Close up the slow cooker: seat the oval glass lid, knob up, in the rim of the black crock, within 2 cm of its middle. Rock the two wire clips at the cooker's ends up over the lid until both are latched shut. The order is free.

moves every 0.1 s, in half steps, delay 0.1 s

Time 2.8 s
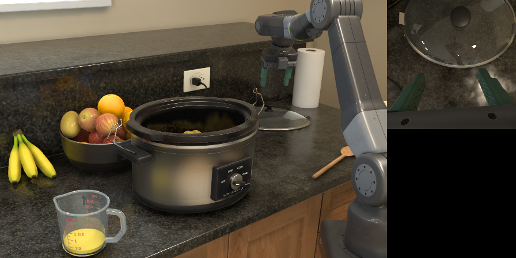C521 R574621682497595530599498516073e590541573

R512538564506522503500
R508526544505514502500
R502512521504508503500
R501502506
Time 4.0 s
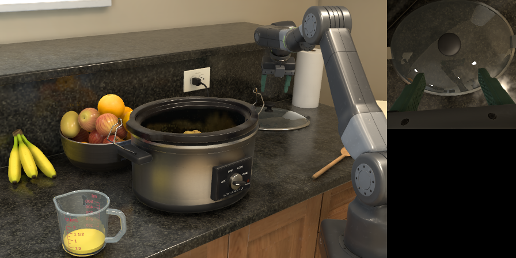C521 R577628695499594534600500502073e589553585

R500500500
R501512511
R500530525
R500550541
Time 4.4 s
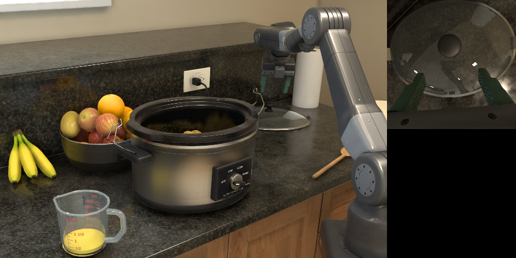C521 R577630697499594534600500502073e588554586

R498562551
R499564548
R499558537
R501544522
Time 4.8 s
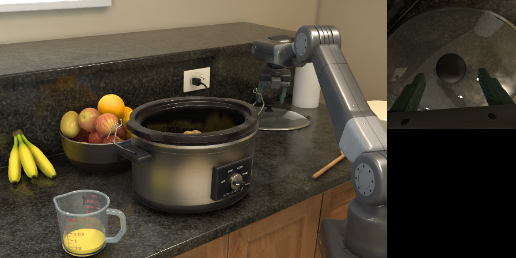C521 R576643707499594533600500502073e587567596

R500532513
R501514506
R500504500
hold
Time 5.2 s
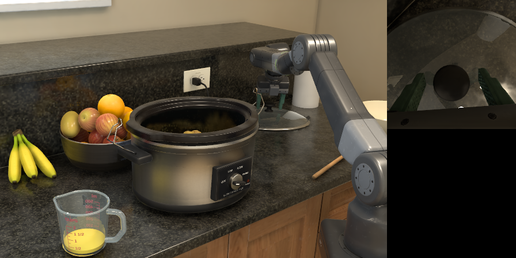C521 R576650710499594534600500502073e586574600

hold
R501498497502500499460
R501498497500500500460
R501498497500500500460
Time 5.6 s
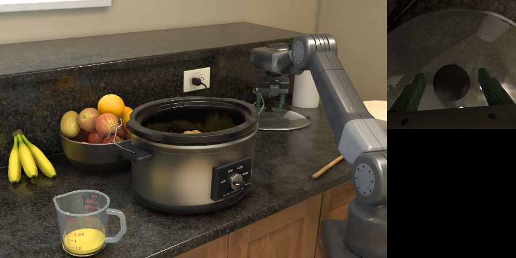C521 R576650710499594534600500502073e586573600

hold
hold
hold
R501498497500500500460
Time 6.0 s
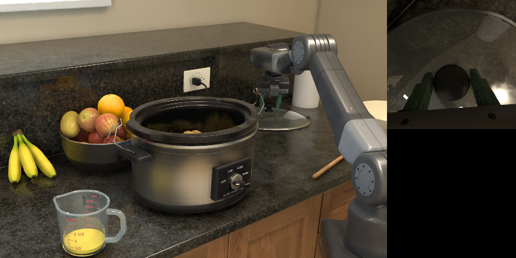C521 R576650710499594534600500502046e586573600

R501498497500500500490
R501494497500500500490
R501478497500500500490
R499454494500498500500
R491422480
R484400461503494501500
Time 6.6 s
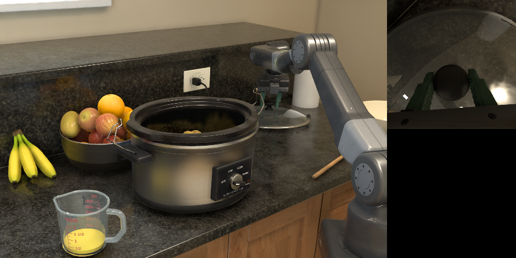C521 R576646710499594533600500502046e586572599

R473400442503492501500
R468410429500490500500
R463420422500488500500
R464422424500488500500
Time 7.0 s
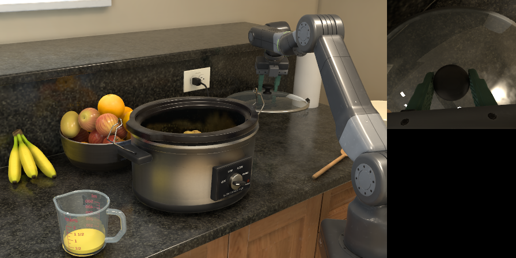C521 R570628699497594534600500507046e586557588

R463422422500488500500
R464422421500488500500
R464420421500488500500
R464420421500490500500
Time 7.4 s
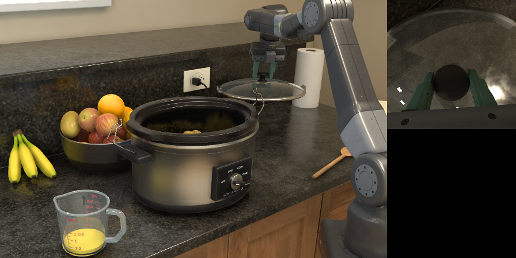C521 R562610681494594534598500518046e586540570

R463422422500490500500
R462424421500488500500
R461428419500486500500
R461434414501488502500
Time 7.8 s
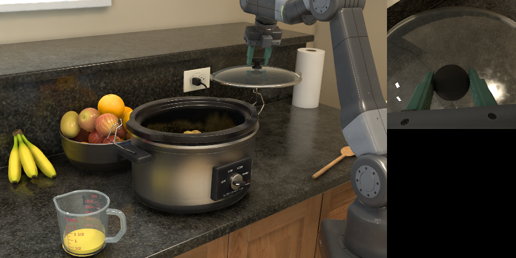C521 R555597666492594533597500525046e587533559

R458442409501488502500
R456450406500486500500
R454458402500486500500
R453468400500486500500
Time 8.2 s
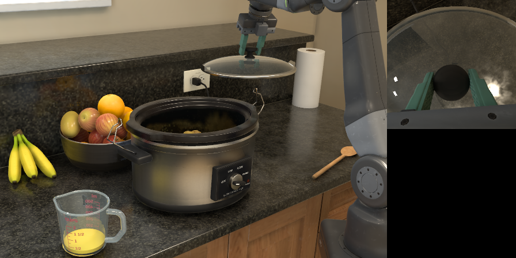C521 R546585648488594532594500534046e589526544

R452476399500486500500
R452484399500486500500
R451490397500486500500
R451494397501486502500
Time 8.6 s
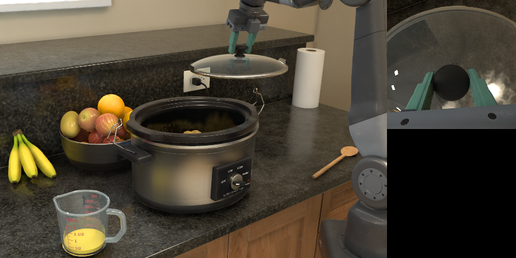C521 R535581627486594531590500543046e593521530

R451496397501486502500
R452494399500486500500
R451494397500486500500
R451496397498484501500
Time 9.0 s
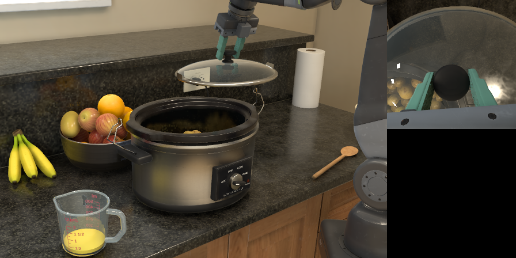C521 R525581605482594530585500552046e598519520

R451494397498484501500
R452496399500486500500
R452500399500488500500
R453506400500488500500
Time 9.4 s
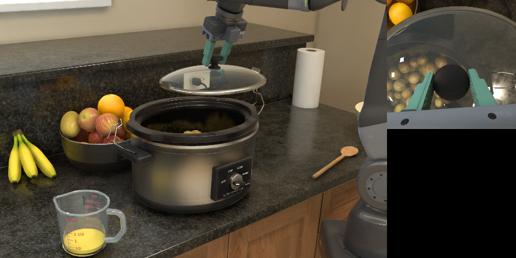C521 R514581584479594527579500561046e601518514

R457516412500490500500
R464526424
R475526445
R486516466
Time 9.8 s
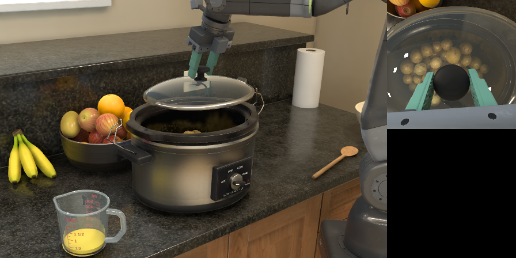C521 R505585565478594526575500566046e601518512

R494506485
hold
hold
hold
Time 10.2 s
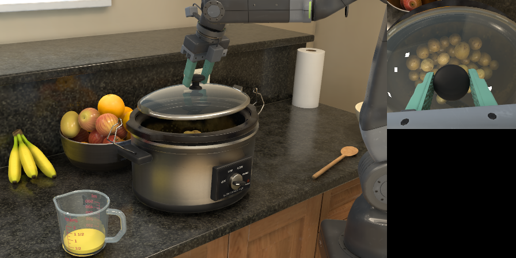C521 R503588560478594526575500566046e600518511

hold
hold
R504494498
R504494500
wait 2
R504494498
hold
R504504498
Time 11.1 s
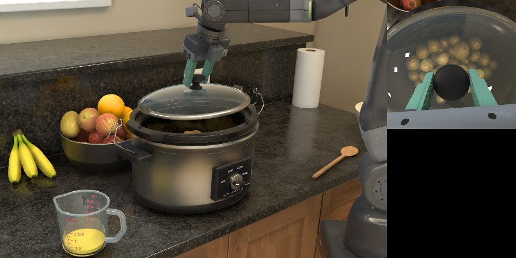C521 R503588561478594526575500566046e601518511

R504520498
R504532498
R504534498
R504530498
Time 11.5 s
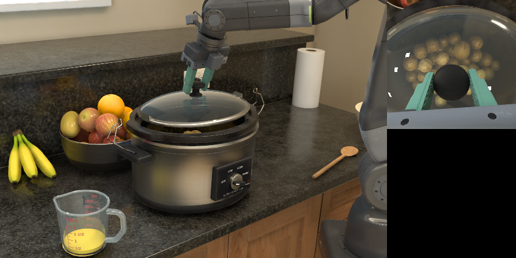C521 R503594561478594526575500566046e600518512

R504522498
R504512498
hold
hold
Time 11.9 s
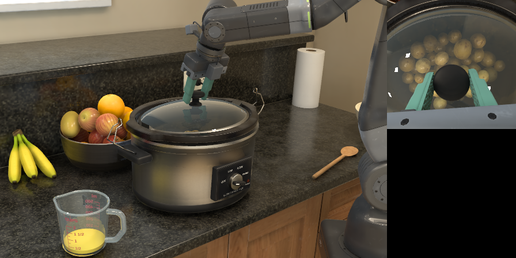C521 R504599561478594525575500566046e598518512

hold
R502500499500500500516
hold
hold
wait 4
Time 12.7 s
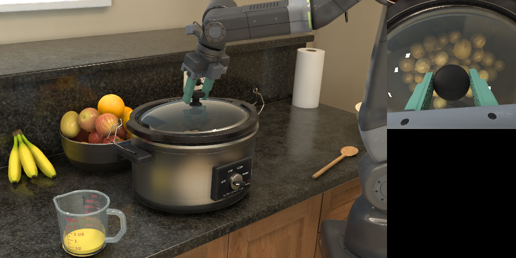C521 R504599560478594525575500566058e598518512

hold
R501488497
R503472496
R509456495
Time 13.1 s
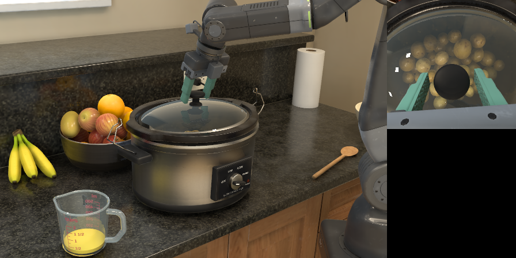C521 R504598560478594525575500566062e599518512

R515446499
R529454512
R548476531
R565496549
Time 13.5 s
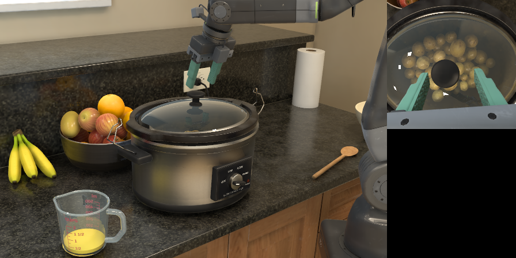C521 R508588562477594525575500566062e604518511

R578506560
R584510566
R584510568
R584510566
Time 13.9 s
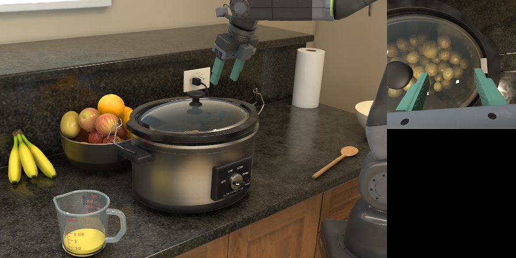C521 R524590575477594525575500566062e612517509

R584510566
R584510566502500499500
R584510566
R584510566
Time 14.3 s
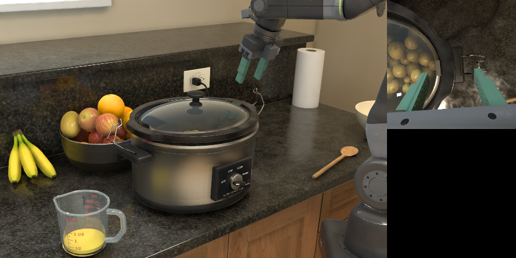C521 R542592590477594525575500566062e615517507

R584510566
R581512565
R573516560
R558532548
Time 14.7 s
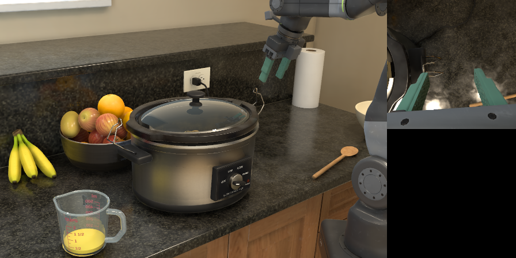C521 R560595604477594525575500566062e614517508

R536554533
R514572517
R501584506
R495576498
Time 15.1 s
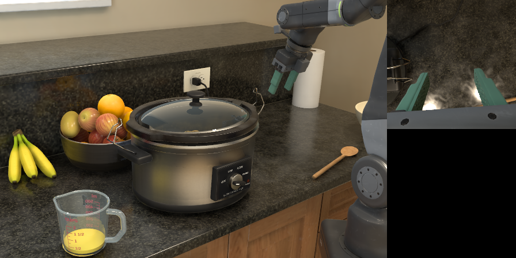C521 R566607610477594525575500566062e610517514

R490554494
R483522486
R473492476
R467472468
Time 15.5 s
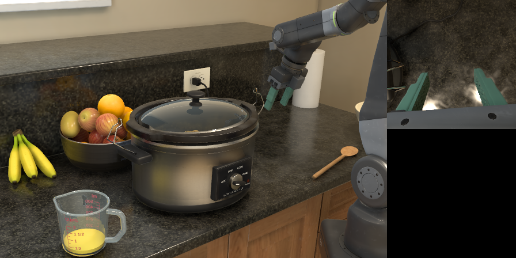C521 R563616609478594526575500566062e607518518

R464464467
R464470467
R460482465
R465488469
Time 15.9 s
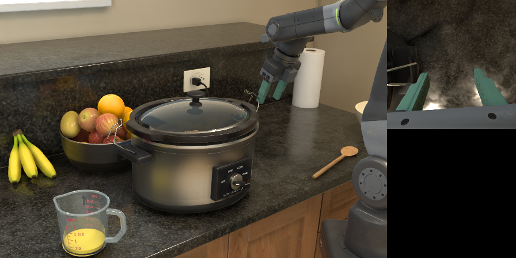C521 R555610601478594526575500566062e610517512

R473492476
R483496484
hold
hold
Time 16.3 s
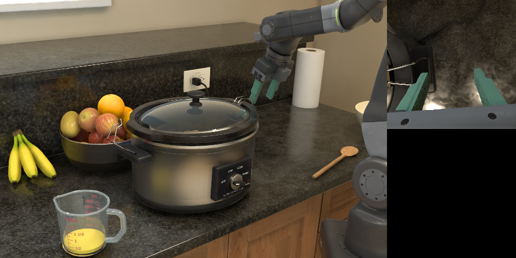C521 R551609598478594526575500566062e610517511

hold
hold
hold
R499500498
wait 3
R500480500
R500460500
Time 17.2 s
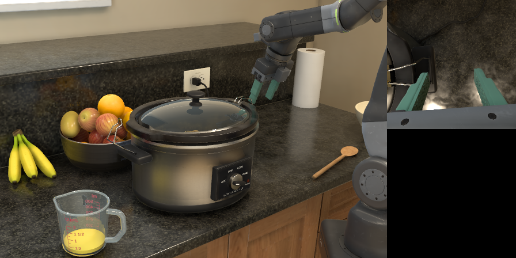C521 R551607598478594526575500566062e611517511

R497444495
R487440484
R467450463
R446468443
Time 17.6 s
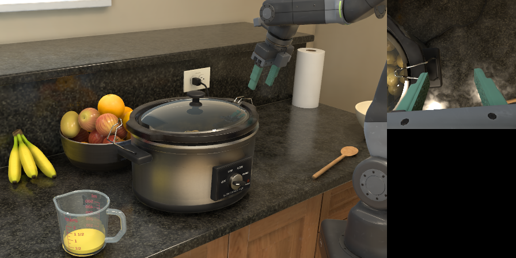C521 R549597596477594526575500566062e613517508

R432480430
R425484425
R424484423
R424486423
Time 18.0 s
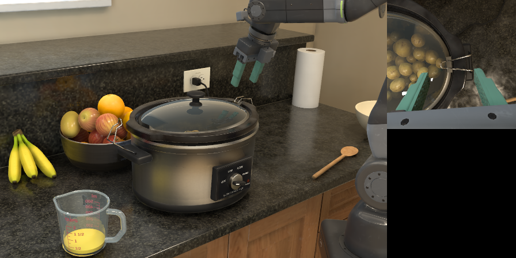C521 R534592581478594526575499566062e616517507

R424488423
R421490422
R421492425
R421494425
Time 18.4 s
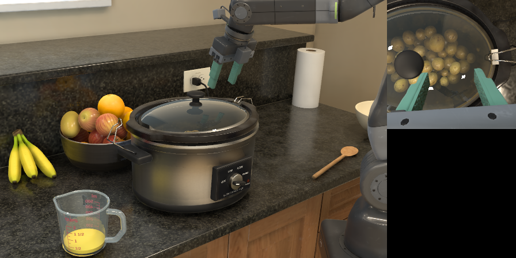C521 R516590562478594526575499566062e611517509

R421498425
R419500426
R418502428
R416504429
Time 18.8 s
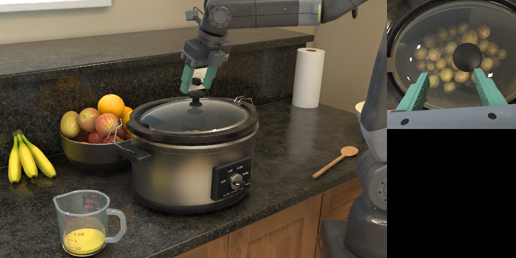C521 R499589546478594526575499566062e600518510

R417506431
R417508431
R418510433
R416510434
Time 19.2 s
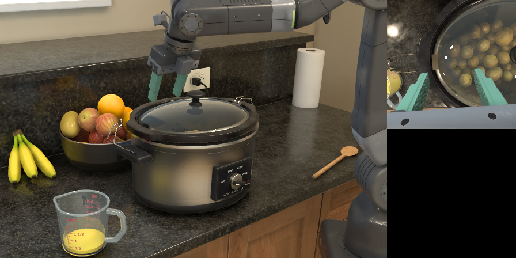C521 R483591533478594526575499566062e588520508

R416510434
R418510433
R418510433
R419510435
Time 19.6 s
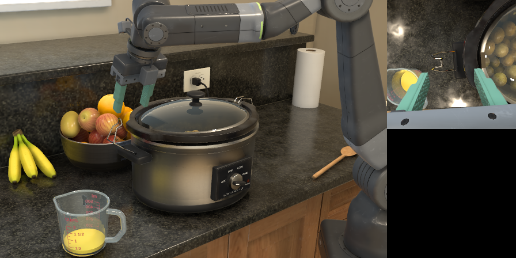C521 R465593519478594526575499566062e572525503

R423514437
R431520444
R452538462
R472560481
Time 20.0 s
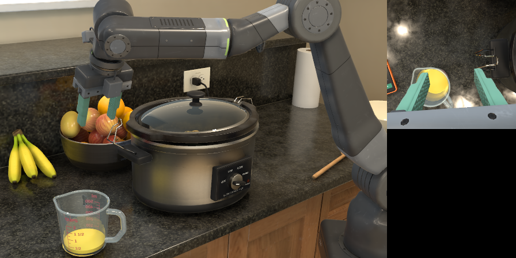C521 R449597506478594526575499566062e555534496

R487576498
R496582505
R505566509
R511540512
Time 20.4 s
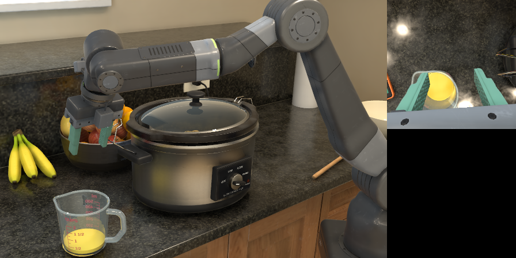C521 R446614505478594526575499566062e550539494

R523506522
R533482528
R538466532
R538466532
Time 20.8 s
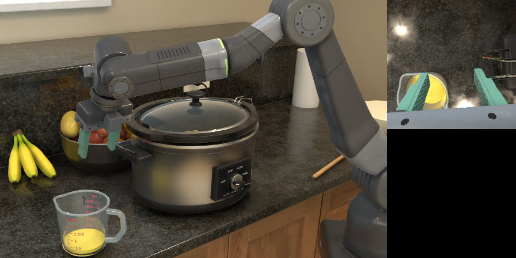C521 R451614509477594526575500566061e552536496

R541476534
R539484534
R533488528
R525494521
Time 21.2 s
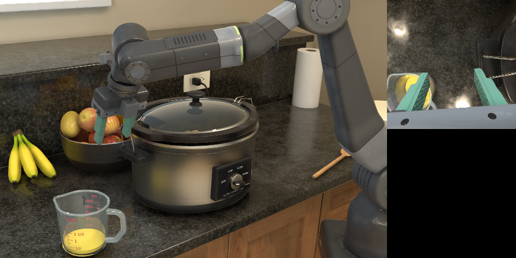C521 R459609516477594526575500566062e560531500

R515496510
R506498503
hold
hold
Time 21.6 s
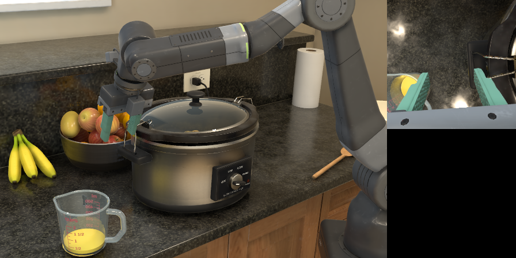C521 R461609518477594526575500566061e563530501

R504482495
R507462487
R514438475
R522426465
R535422460
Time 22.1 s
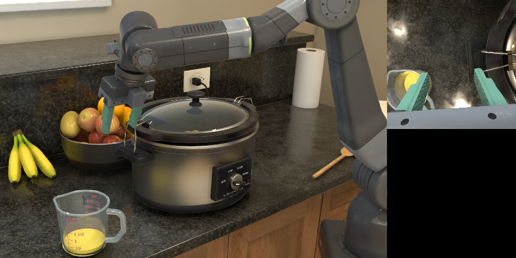C521 R462602515477594526575500566062e565528500

R549424460
R554432462
R550440466
R537458476
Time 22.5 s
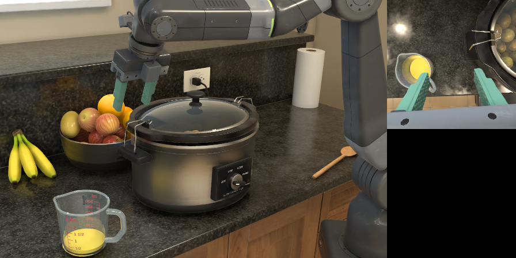C521 R471586507477594526575500566062e576524499

R524474485
R512488493
hold
hold
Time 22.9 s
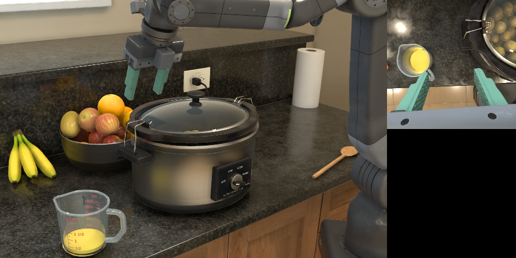C521 R476580503477594526575500566062e581522499

hold
hold
hold
R504498503
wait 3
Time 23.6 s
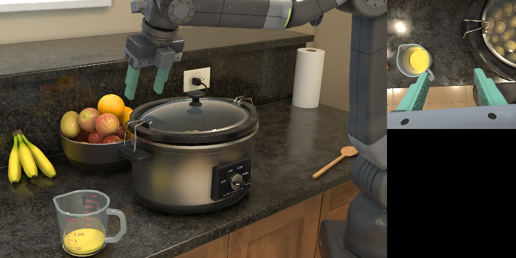C521 R476580503478594526575500566062e581522499

hold
hold
hold
hold
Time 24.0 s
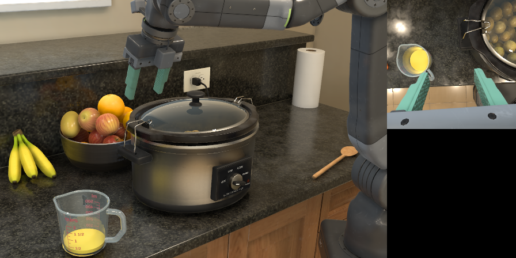C521 R476580503478594526575500566062e581522499

hold
hold
hold
hold
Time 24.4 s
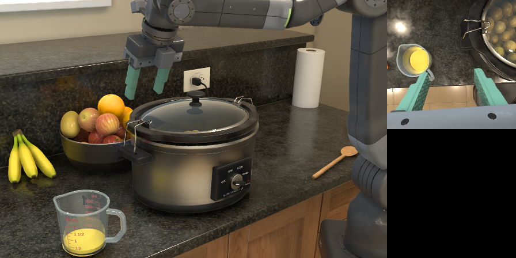C521 R476580503478594526575500566062e581522499

done
